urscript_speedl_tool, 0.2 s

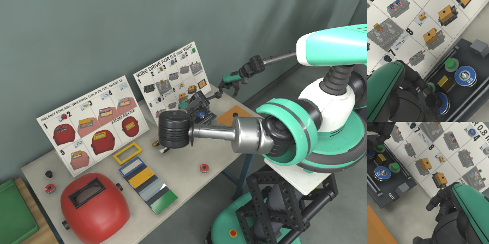R 220 879 1012, 0 100 0, -90 0 44, 32, tips 15 14 124, 15 79 125, 6 44 74, -10 40 66, -21 39 59. L 32 928 894, 0 100 -2, 47 -2 -88, 11, tips 16 -28 124, 15 -64 125, 7 -44 65, -10 -41 58, -21 -40 52. Base. Camera 1032, 0 73 68, 100 0 0

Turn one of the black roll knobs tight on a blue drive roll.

speedl(in_tool([0.000, 0.000, 0.000, 0.00, 0.00, 0.00]), a=5) # right
rq_move(169) # right
set_thumb([0.000, 0.000, 0.000]) # right
set_index([0.000, 0.000, 0.000]) # right
set_middle([0.000, 0.000, 0.000]) # right
set_ring([0.000, 0.000, 0.000]) # right
set_little([0.000, 0.000, 0.000]) # right
speedl(in_tool([0.001, 0.004, -0.002, 0.01, 0.00, 1.29]), a=5) # left
rq_move(255) # left
set_thumb([0.000, 0.000, 0.000]) # left
set_index([0.000, 0.000, 0.000]) # left
set_middle([0.000, 0.000, -0.007]) # left
set_ring([0.000, -0.004, -0.005]) # left
set_little([-0.001, -0.002, -0.006]) # left
set_base([0.000, 0.000, 0.00])
